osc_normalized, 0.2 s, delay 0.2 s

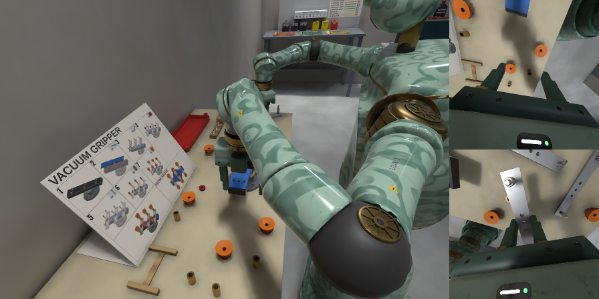R 486 -134 118, 0 0 -100, 73 -69 1, 27. L 362 356 182, 0 -1 -100, -98 -22 0, 74. Base. Camera 187 734 566, 41 -72 -55, -89 -46 -7

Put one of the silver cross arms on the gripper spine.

[0.003, 0.205, 0.011, -0.005, 0.006, -0.232, 1.00, 0.000, 0.000, 0.000, 0.000, 0.000, 0.000, -0.35, 0.000, 0.000, 0.000]
